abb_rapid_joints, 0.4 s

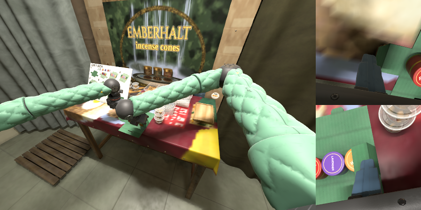R joints 96 28 -103 126 62 -104 133, 642 -47 54, 47 -34 -82, -59 -81 0, 0. L joints 85 37 -87 102 -95 90 -151, 774 101 29, 0 0 -100, -59 -81 0, 0. Torso joints 454. Camera 148 -19 511, 80 -19 -57, -23 -97 0
T_ROB_R: MoveAbsJ [95.8,28.5,-102.6,126.1,62.3,-103.5,132.5], vmax, fine, tool0;
T_ROB_R: g_MoveTo 0.0;
T_ROB_L: MoveAbsJ [84.9,37.0,-87.5,102.5,-94.9,90.2,-150.6], vmax, fine, tool0;
T_ROB_L: g_MoveTo 0.0;
Set_torso [454.2];

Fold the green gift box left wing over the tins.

T_ROB_R: MoveAbsJ [95.7,28.5,-102.6,126.0,62.2,-103.3,132.5], vmax, fine, tool0;
T_ROB_R: g_MoveTo 0.1;
T_ROB_L: MoveAbsJ [85.2,36.5,-87.1,102.9,-94.3,90.6,-149.7], vmax, fine, tool0;
